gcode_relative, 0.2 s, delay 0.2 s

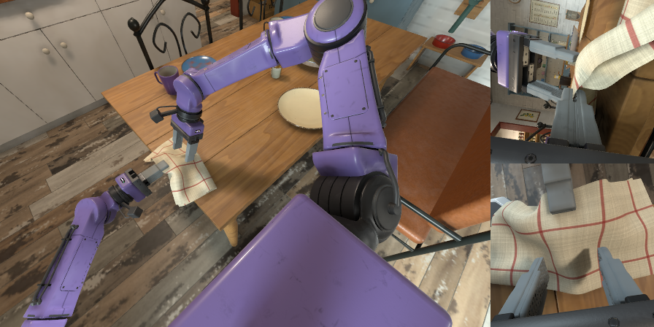R 510 -168 826, 0 42 -91, 100 0 0, 58. L 510 -93 816, 0 -100 0, 0 0 -100, 2. Camera 100 -49 1335, 39 -38 -84, -69 -72 0

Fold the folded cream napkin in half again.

T1 G91 G1 X-0.7 Y3.7 Z-11.6
T2 G91 G1 X0.1 Y0.0 Z-0.7 A0.0 B0.0 C0.0 S0.0
